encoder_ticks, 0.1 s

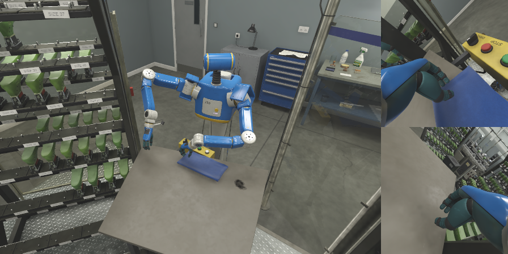R joints 105 81 -121 111 -113 33 -121, 593 -291 131, 0 0 -100, 99 12 0, 25, tips 16 27 124, 21 67 126, 4 67 125. L joints 56 33 -60 97 84 -62 -34, 481 -56 40, 0 0 -100, 12 99 0, 22, tips 15 -28 125, 21 -65 126, 4 -66 125. Torso joints 693. Base. Camera 1486 431 1116, -73 -33 -59, -41 91 0
3238,2965,672,3305,763,2419,673,25,16,27,124,21,67,126,4,67,125,2684,2428,1370,3148,3007,1338,1666,22,15,-28,125,21,-65,126,4,-66,125,693,0,0,2048

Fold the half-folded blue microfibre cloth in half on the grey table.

3238,2966,672,3305,763,2419,673,25,15,26,124,21,68,125,4,67,125,2666,2420,1359,3130,2996,1353,1645,22,15,-27,125,21,-65,126,4,-66,125,693,0,0,2048
